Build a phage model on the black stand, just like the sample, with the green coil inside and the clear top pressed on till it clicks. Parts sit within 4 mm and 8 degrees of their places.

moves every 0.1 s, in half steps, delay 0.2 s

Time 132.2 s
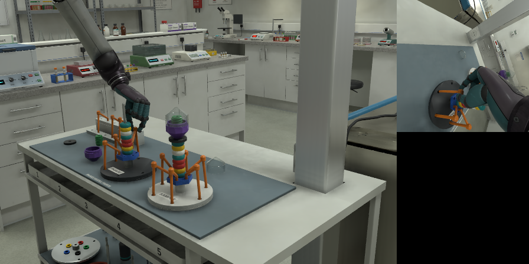C517 R448590562490595471596501471002t516534624i516559626m506544566r490542559l478541553e397467539

hold
R498500500
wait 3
R498500500498504500500
R498500500498508500500
R499502502496510501500
R498500500496510501500
R498502500496510501500
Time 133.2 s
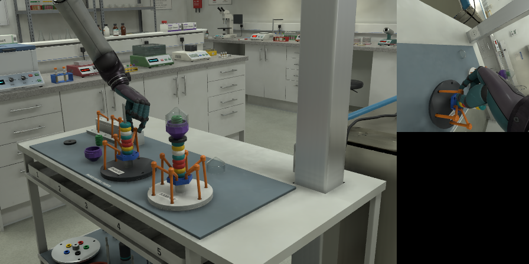C517 R447590562489595471595501470002t516534624i516559626m506544566r490542559l478541553e397468539

R498502500496510501500
R498504500496510501500
R499506502496510501500
R499508502
R500512502
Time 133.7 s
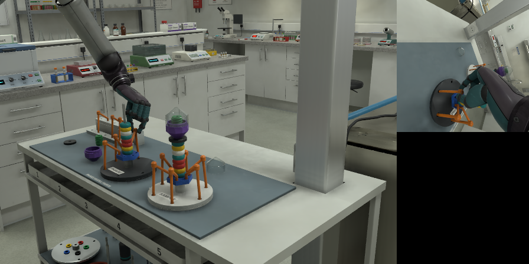C517 R447591562487594469593501463002t516534624i516559626m506544566r490542559l478541553e398470541

R500516500
R500516498
R500512498
hold
hold
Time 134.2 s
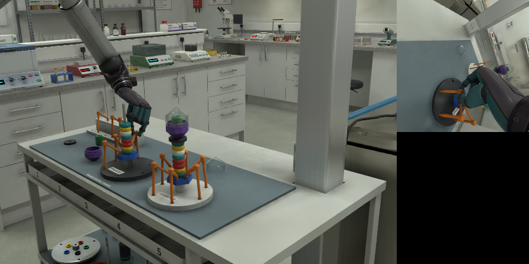C517 R447594563485594468592501460002t516534624i516559626m506544566r490542559l478541553e399473543

hold
Rt500503499i500498499
R498500499t500499500i500499500
Rt500498500i500502500
Rt500496500i500504500
Rt500491500i499510500m500500502r500500502l500500501
Rt500493500i499508500m500501503r500500503l501498503
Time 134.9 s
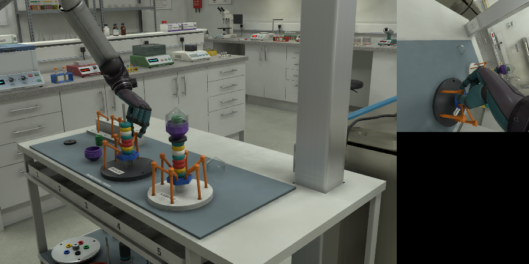C517 R447594563485594468592501460004t515533624i516560626m506544566r490542559l478541553e400474543

Rm500501504r500500503
Rm500501503r500500503l501499503
hold
Rm500500502r500500502l500500502
R500490498r500500502l500500502
